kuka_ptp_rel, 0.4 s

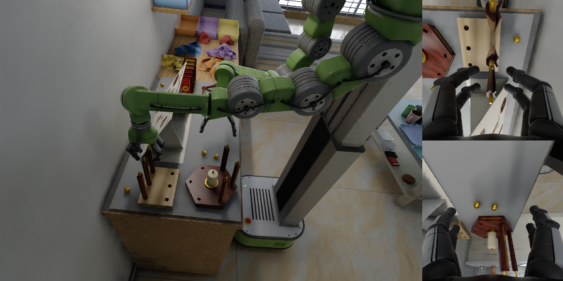R joints -18 -14 27 94 163 120 -15, 406 13 926, 2 43 -90, -100 4 0, 126, tips 19 -74 147, 18 74 147, -18 74 147, -18 -74 147. L joints 2 42 26 23 145 110 -39, 670 216 975, 0 0 -100, 100 -3 0, 47, tips 18 31 147, 18 -31 146, -18 -31 146, -18 31 147. Torso joints 832. Base. Camera 475 736 1645, -4 -68 -74, -100 -3 8

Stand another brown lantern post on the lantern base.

L: PTP_REL {A1 -0.09, A2 -0.98, A3 0.64, A4 0.47, A5 -0.10, A6 0.20, A7 -0.01}
L: GRIP(46.6)
